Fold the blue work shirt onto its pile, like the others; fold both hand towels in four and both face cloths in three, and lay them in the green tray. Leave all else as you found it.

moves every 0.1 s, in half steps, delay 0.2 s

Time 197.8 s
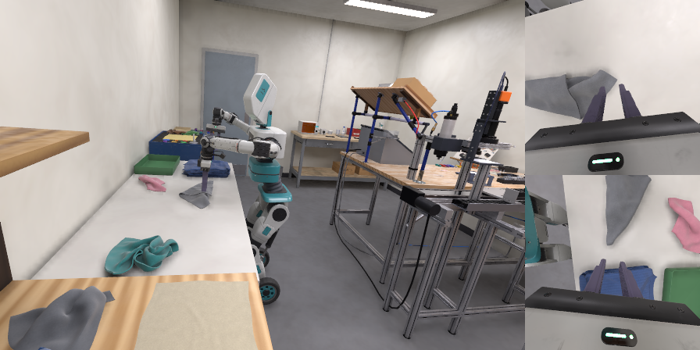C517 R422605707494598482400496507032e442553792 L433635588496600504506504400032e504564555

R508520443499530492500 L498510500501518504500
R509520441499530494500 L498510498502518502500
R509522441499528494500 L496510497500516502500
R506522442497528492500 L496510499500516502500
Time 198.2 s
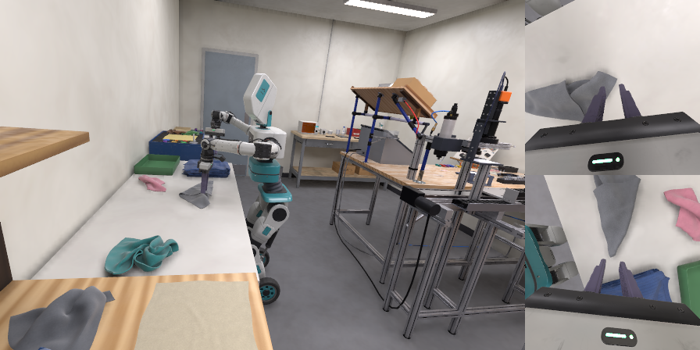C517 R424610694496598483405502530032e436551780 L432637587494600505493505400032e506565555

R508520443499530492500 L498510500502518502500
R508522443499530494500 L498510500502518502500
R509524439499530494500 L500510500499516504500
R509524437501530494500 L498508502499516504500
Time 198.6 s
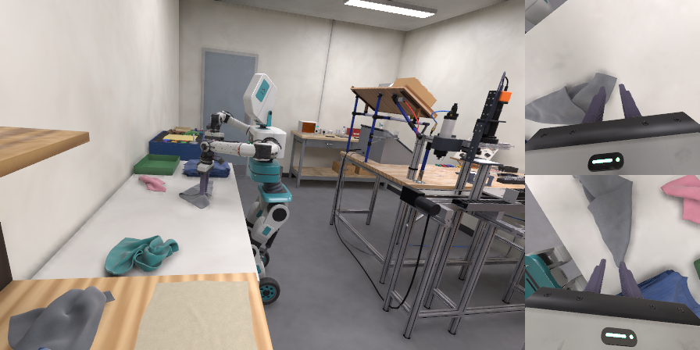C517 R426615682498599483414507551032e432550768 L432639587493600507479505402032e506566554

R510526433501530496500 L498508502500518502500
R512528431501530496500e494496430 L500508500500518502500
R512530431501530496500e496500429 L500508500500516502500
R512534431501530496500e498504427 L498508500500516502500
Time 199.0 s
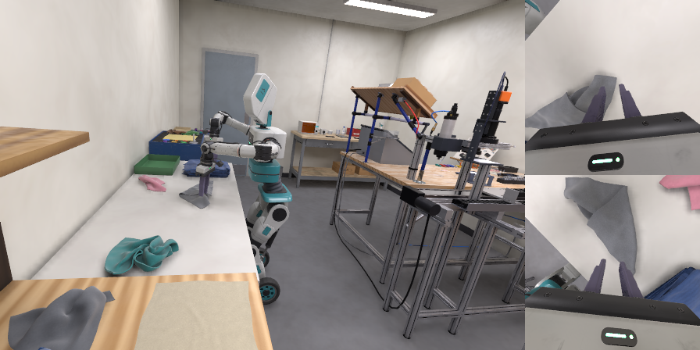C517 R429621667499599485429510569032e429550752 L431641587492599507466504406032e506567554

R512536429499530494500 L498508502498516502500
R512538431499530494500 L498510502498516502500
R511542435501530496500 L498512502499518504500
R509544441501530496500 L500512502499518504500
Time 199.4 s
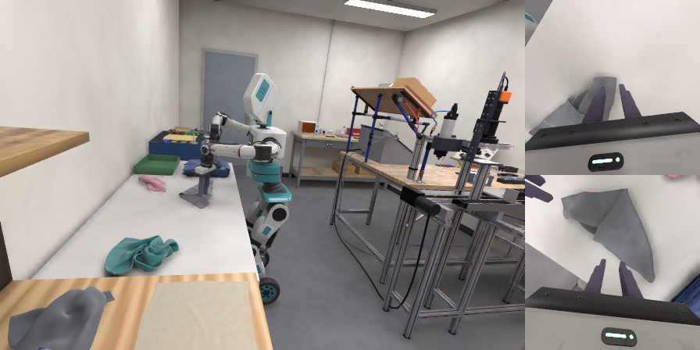C517 R432629652500599486447512584032e430552736 L431643588492599507455503411032e506568554

R510546445501530496500 L500514502500516502500
R509548451501528496500 L498516502500516502500
R508552459499528496500 L500518502500518502500
R505556464499528496500 L500522502500516502500
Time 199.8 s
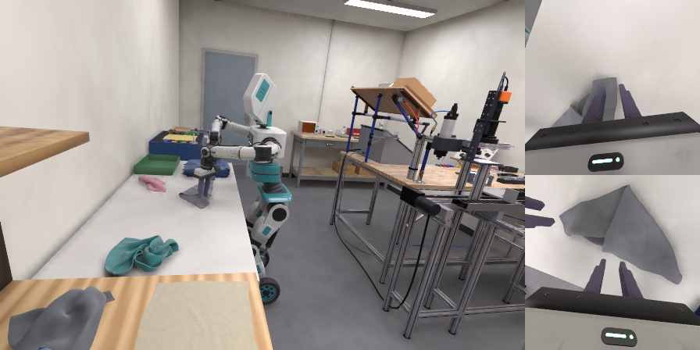C517 R434639640501599488468512594032e432558722 L430647588491599508443501418032e506569554

R504568472500520498500 L499538504500510502500e492500503
R503574478 L499552504
R502560486498502500500 L498546502
R499542494 L500534502
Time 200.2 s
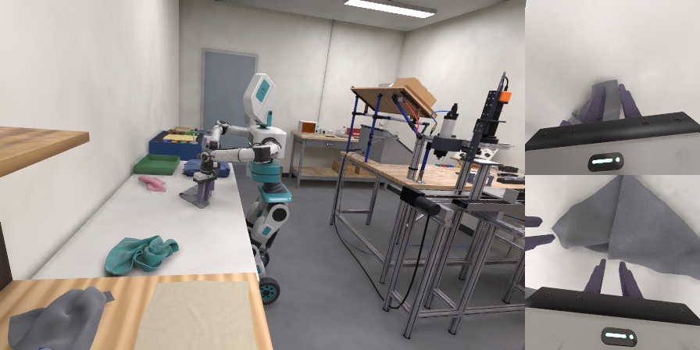C517 R436654633501599488483512598032e434566714 L430655589490599508437500423032e505569554

R500522498 L502518502
hold
R500500500 L500500500
hold
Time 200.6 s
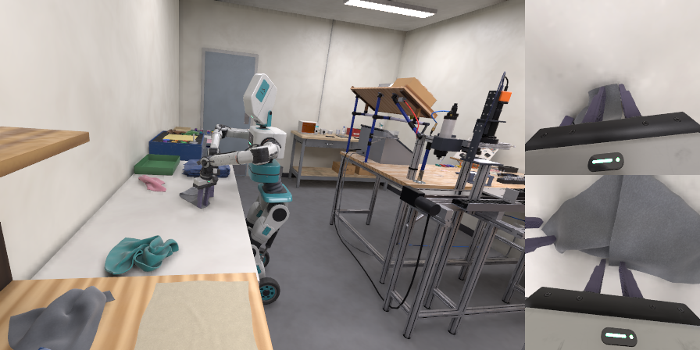C517 R436660632501599487483513598032e434570712 L430659589490599509437500423032e504571554

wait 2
L500502500
R500504498 L500504500
R500506498 L500506500
R500506500 L500506500
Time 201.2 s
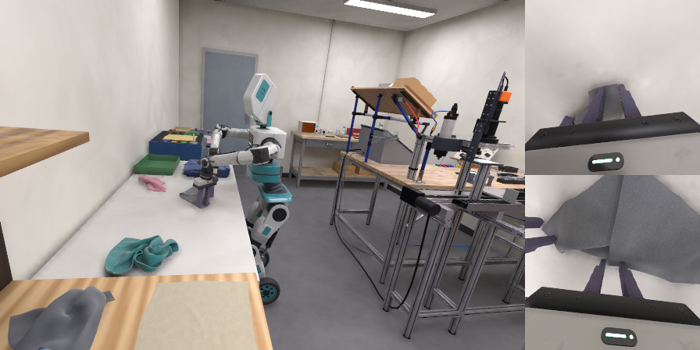C517 R436660632501599487483513598032e434570712 L430660589490599509437500422032e503571555

R500506500 L498506500
L498506500
L498508500
hold
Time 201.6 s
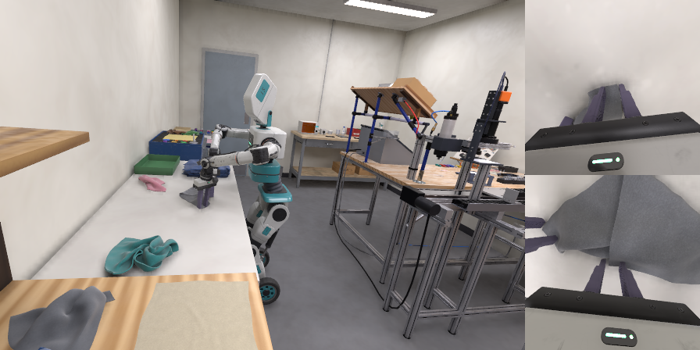C517 R436660632501599487483513598032e434570712 L430661589490599509437500422032e503571555

L500506500
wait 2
R500506498500500500468 L500506500500500500490
L500506500500500500490
R500506500 L500506500500500500490
L500506498498500500490
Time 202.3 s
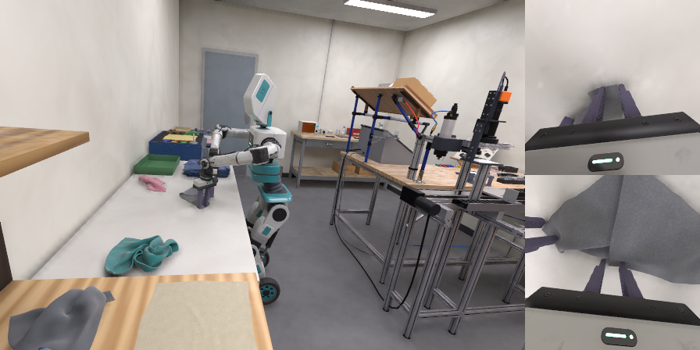C517 R436660632500599487483513598032e434570712 L430661589490599509437501423031e503571555

L500508498498500500490
R500504500 L500506500500500500490
R500506498 L500506498500500500493
L500508498500500500494
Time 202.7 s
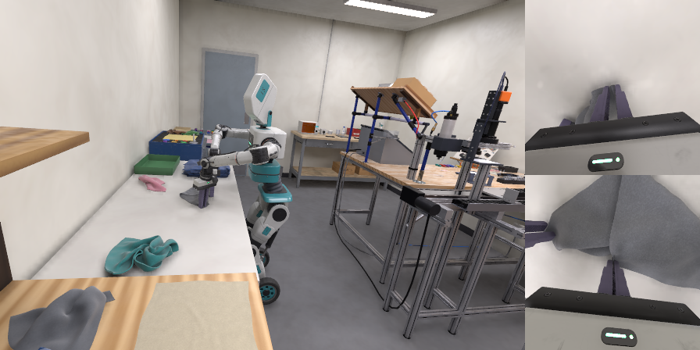C517 R436660632501599487483513598003e434570712 L430661589490599508437500423013e503571555

R500506500 L500508498500500500493
L500506498500500500495
R500506500500500498500
L500508498
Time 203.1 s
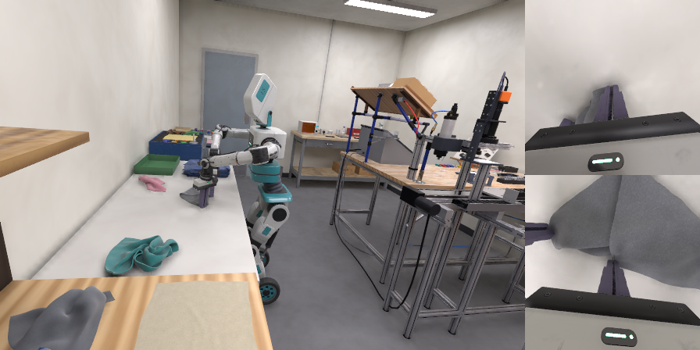C517 R436660632500599487483513598003e434570712 L430661589490599508436500423006e503571555

hold
R500508500 L500508498500500500490
hold
L500506498
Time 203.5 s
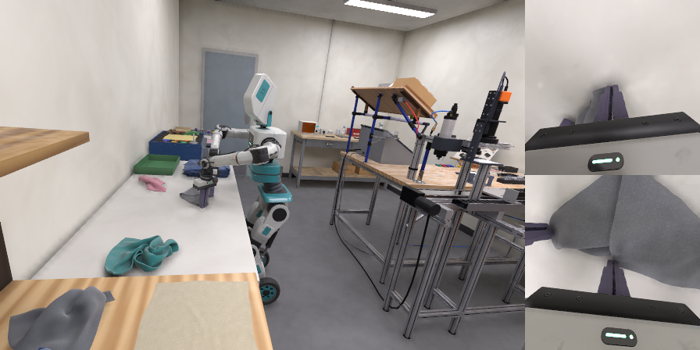C517 R436661632501599487483513598003e434570712 L430661589490599509436500423004e503571555

R500506500
L500508498
hold
hold
R500508500
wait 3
R500506500
hold
hold
R497490504500492502500 L498490498498502500500
R493470509501484504500 L498472498498506502500
R488452516501478504500 L498452502497508504500
R489440523501474506500 L497438504497510504500
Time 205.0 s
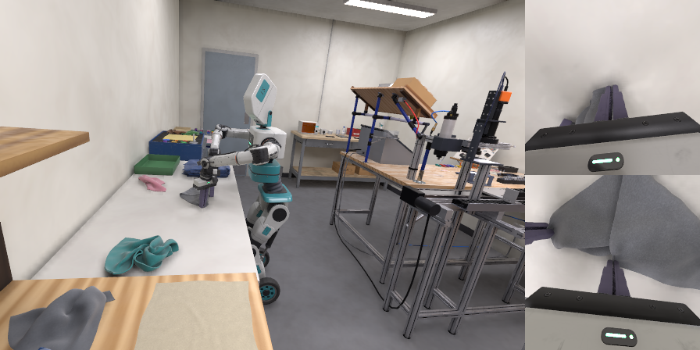C517 R435659633500599487479513597003e434568713 L430659589490599508435500424004e504571554

R486436524501470508500 L498436502497512504500
R486436526501470508500 L498438502495512503500
R488438529501470506500 L495438503495512503500e502478502
R487440531503470507500 L495438505497512504500
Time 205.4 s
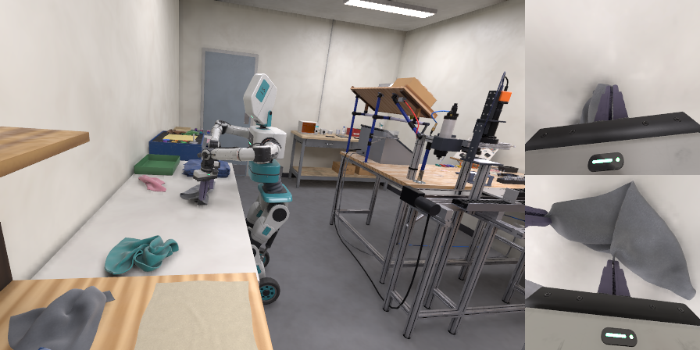C517 R432645637497599487459511590003e432560720 L429646589487599507430496429004e506568554

R485440532503470508500 L495442503497512504500
R483440532503470508500 L496444501495512503500
R483444536505472509500 L495442503493512505500
R482446540506472511500 L495442505493512505500
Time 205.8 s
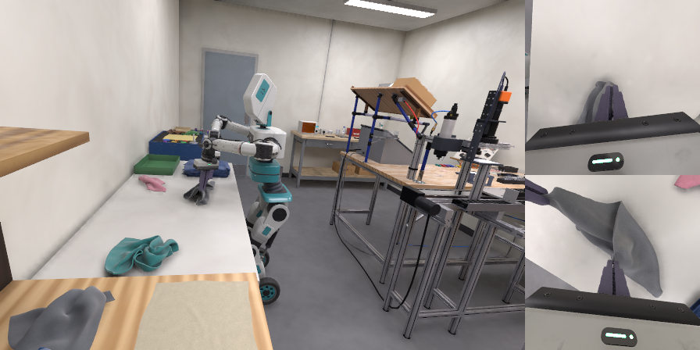C517 R429632644494599487438506579003e431553728 L428632590485599505424492436004e507565554

R482446542506472513500 L495446505493512505500
R481448544506472513500 L495450505493512507500
R481452546506474513500 L495452507493512507500
R479452547506474513500 L495452509493512507500e495476507
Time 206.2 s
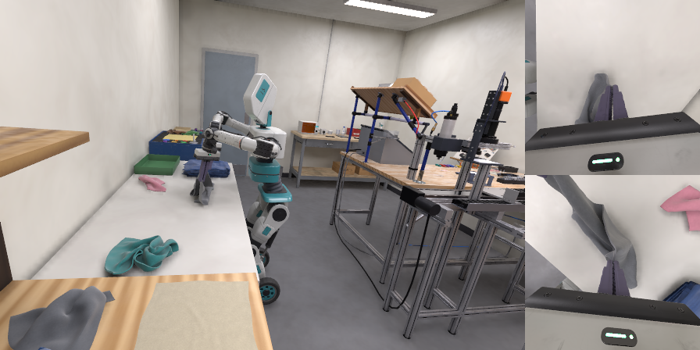C517 R425619653488599489423497563003e432546736 L427620591481598502419485444004e507562555

R479454549506474511500 L495454509493512505500
R480454552506474511500 L493454509491512505500
R481454550506474513500 L493454509493512507500
R481456550508474513500 L495454509493512507500
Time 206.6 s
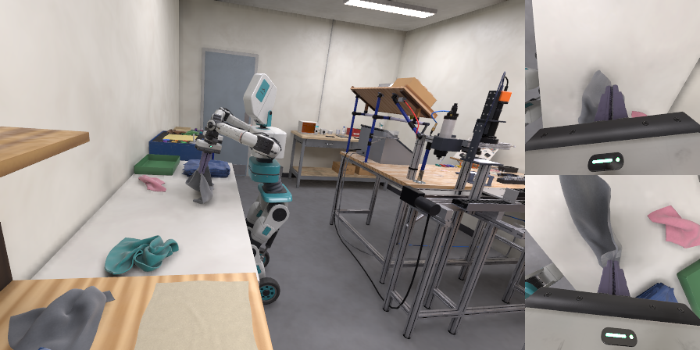C517 R420609663480598490412487546003e433541747 L426609593476597498415478452004e505557556

R481454548508474513500 L494454511493512507500
R481454548506474511500 L492454511493510507500
R479454547506476511500 L493452509493510507500
R477452545506476513500 L490452511493512505500
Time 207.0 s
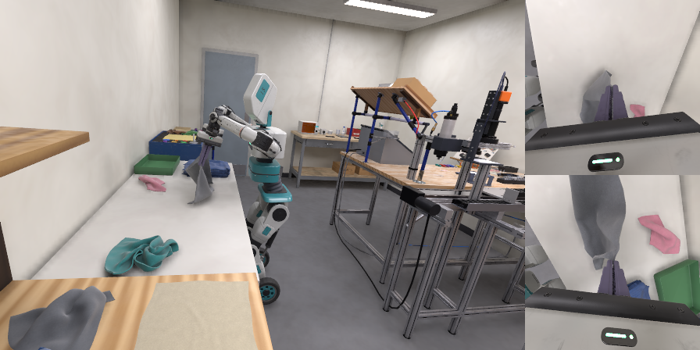C517 R415598674472596489407476527003e435538757 L424599595471596495412471461004e504553558

R475452545508478513500e519484539 L489450508493512507500
R476452543508482511500e517484533 L488450510493510507500
R474450543509484509500e516486529 L488450510493510507500
R470450542508486511500 L484450512495510509500
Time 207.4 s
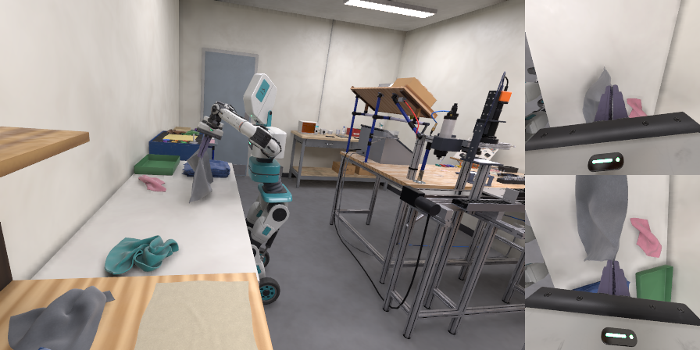C517 R410587684465593489406466509003e439535766 L422588597466594493411465470004e502549560

R468450542508486511500 L482452512495510509500
R468448540508486511500 L480450509495510509500e494474515
R468450542508488511500 L480450509495510509500
R468454538508488511500 L480452511495510507500
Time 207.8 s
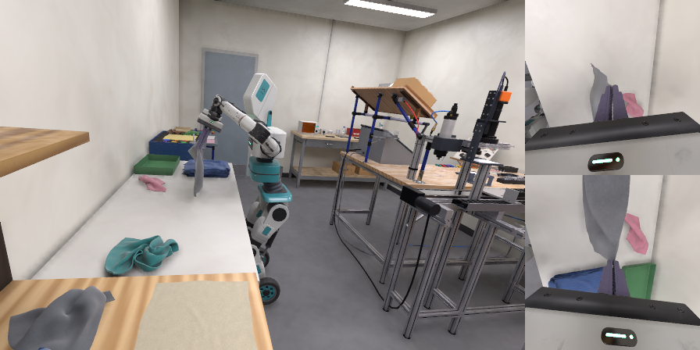C517 R404576693460591490409459496003e442533772 L418577600460591491411459479004e500544563

R474462528507490509500 L483462508495508505500
R481472519505492507500 L487476504495506505500
R491486509 L494488501
hold
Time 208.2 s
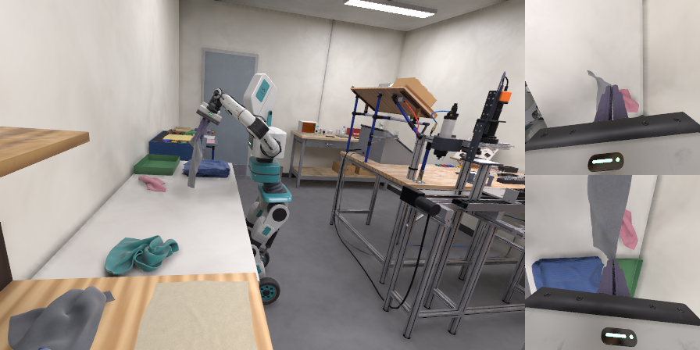C517 R397567700454588491413453486003e444532775 L414567602455589491412454486004e498540565

R500500500
L500500500
hold
hold
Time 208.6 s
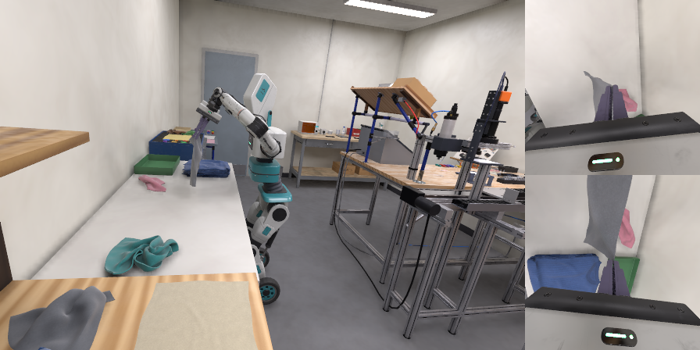C517 R397566701453588491414452485003e444532776 L414566602454588491413453487004e498540566

hold
hold
hold
hold
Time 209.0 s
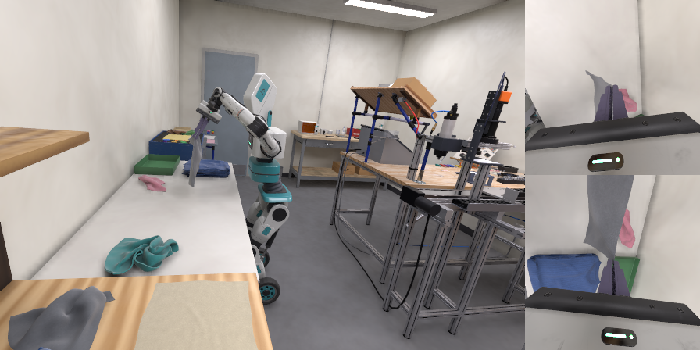C517 R397566701453588491413452485003e444532776 L414566602454588491413453487004e498540566

hold
hold
hold
hold
